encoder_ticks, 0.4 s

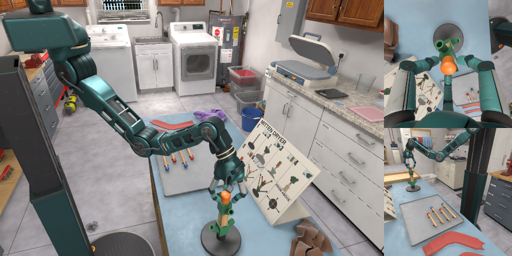R joints 54 42 81 -9 -84 -168, 393 -469 243, 0 0 -100, -36 93 0, 42, tips 0 -29 152, 26 15 153, -25 15 153. Torso joints 806. Base. Camera 7 -872 834, 45 73 -52, 85 -52 1
2668,2528,2964,1942,1097,142,42,0,-29,152,26,15,153,-25,15,153,806,0,0,2048

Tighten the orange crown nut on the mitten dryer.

2668,2528,2965,1941,1096,144,30,0,-24,152,21,12,153,-20,12,153,806,0,0,2048
